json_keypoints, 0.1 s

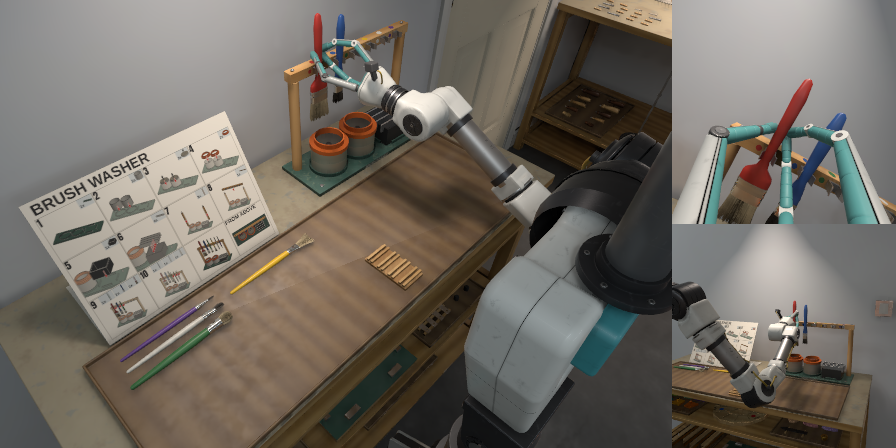R 735 -331 321, 99 5 13, 6 -100 -2, 9, tips 0 -16 198, 4 7 196, -4 7 196. Base. Camera -30 386 851, 49 -50 -72, -70 -71 2
{"arm": {"points": [616.1, -337.7, 304.8, 734.0, -316.8, 321.1, 735.6, -346.1, 320.5], "thumb": [0.0, -16.3, 198.3], "index": [4.1, 7.3, 196.0], "middle": [-4.4, 7.3, 196.0]}, "base": [0.0, 0.0, 0.000]}

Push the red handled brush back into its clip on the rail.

{"arm": {"points": [617.8, -337.7, 299.9, 734.9, -313.2, 320.5, 736.9, -349.8, 319.8], "thumb": [0.0, 8.6, 189.3], "index": [-13.8, -10.7, 186.0], "middle": [13.6, -10.7, 186.0]}, "base": [0.0, -0.1, 0.000]}
